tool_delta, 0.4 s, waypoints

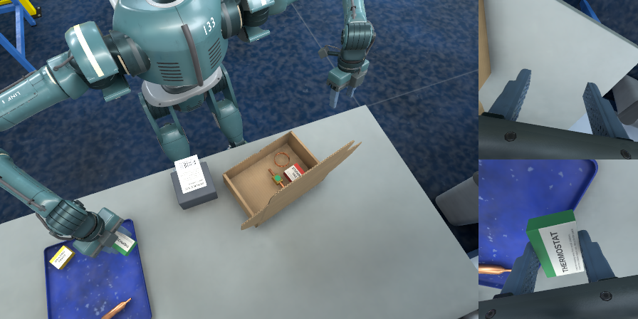R -342 791 107, 18 98 -11, 52 0 86, 44. L 314 697 528, 12 98 -17, 83 -1 56, 60. Base. Camera 876, -1 91 42, 100 1 0

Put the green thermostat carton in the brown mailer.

R402614493505501528492 L500500500
